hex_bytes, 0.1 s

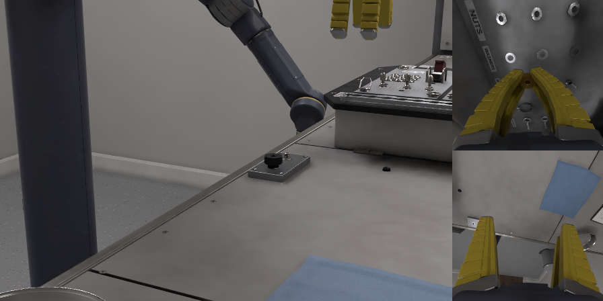R 152 73 735, 0 100 0, -33 0 -94, 110. L 217 600 1680, 1 100 1, 89 -1 -46, 11. Camera 1103, 0 27 96, 100 0 0

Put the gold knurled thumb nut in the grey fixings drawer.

8008008008008008000027FE7FF81C800800800F9D
